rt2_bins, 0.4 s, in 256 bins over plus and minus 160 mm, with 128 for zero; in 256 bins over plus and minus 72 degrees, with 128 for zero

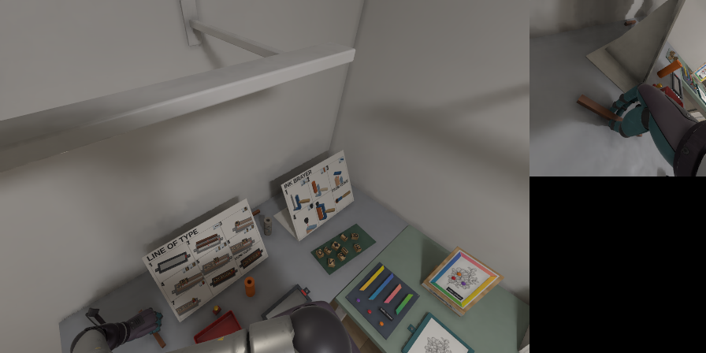R 411 379 21, 0 0 -100, 36 -93 0, 11, tips 15 31 125, 24 57 127, 7 58 126, -10 40 66, -21 39 60. Base. Camera 16 121 986, 65 -32 -68, -44 -90 0

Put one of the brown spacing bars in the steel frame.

0 128 129 136 128 128 128 255 130 141 124 127 120 127 127 125 126 128 128 126 128 128 126 128 128 128
